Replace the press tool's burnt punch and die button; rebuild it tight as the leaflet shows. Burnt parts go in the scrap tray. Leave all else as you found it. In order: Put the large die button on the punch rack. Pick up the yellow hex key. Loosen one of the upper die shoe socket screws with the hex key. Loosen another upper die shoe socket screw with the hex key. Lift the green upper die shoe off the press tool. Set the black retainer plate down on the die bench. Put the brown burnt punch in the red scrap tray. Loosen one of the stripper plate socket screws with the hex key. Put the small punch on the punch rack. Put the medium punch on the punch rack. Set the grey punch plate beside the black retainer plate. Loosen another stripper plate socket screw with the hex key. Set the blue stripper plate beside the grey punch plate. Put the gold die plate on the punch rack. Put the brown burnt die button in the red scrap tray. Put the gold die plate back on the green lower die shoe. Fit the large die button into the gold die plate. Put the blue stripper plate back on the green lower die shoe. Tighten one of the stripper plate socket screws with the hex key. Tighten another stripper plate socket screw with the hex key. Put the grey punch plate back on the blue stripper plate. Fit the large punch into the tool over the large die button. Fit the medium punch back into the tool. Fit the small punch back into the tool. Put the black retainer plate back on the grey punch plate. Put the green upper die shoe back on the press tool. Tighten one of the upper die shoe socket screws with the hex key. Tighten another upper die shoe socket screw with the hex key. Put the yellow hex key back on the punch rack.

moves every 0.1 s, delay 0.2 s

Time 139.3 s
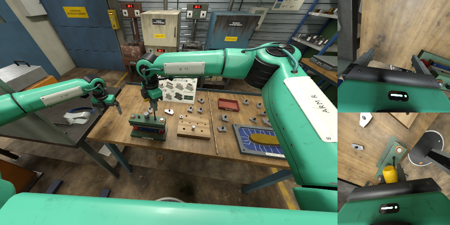C546 R484600353501600501564500423019e573535326 L410629370500600500600500503110e359561293 E503546

R501501499499444501500
R501501499500444501500e499510502
R501501499500445500500
R501501499501448500500
R501501499501466500500
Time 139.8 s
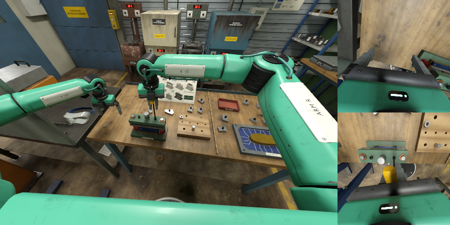C546 R484600352500600500599500514019e574540327 L410629370500600500600500503110e359561293 E503546

hold
hold
hold
hold
R501492499 L516485495500490500494
R504484498 L531472490500479501485
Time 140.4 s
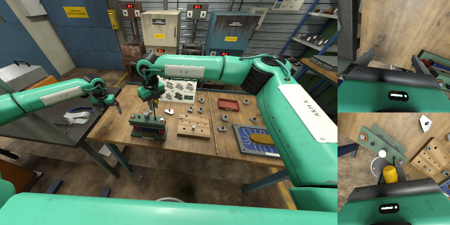C546 R484600352500600500580500559019e573542328 L410629370500600500600500503110e359561293 E503546

R519478494500502501500 L543470487500473501500e511489516
R536480489500505500500 L548476485500469500491e515490518
R548489487500507500500 L551480484500468500500e518492521
R553498486500508500500e548498488 L550482484499467500491e519494522
R554502486499509500500e550499485 L550481485499467500500e521493524
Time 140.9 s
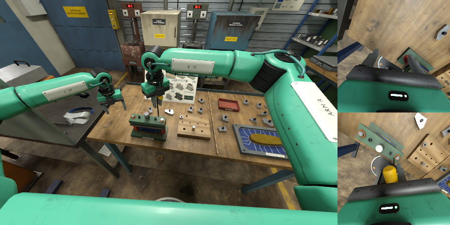C546 R491593350500600501582500557019e582538326 L427619365500600500592500539086e363557298 E503546

R554503485499509500500 L550481485500467500500e525491524
R554503484500509499500 L550482485500467500500
R554502484500508499500 L550484485500467500500
R554502485500508500500 L549492485500467500500
R554502485499509500500e547503470 L545505486500470500503
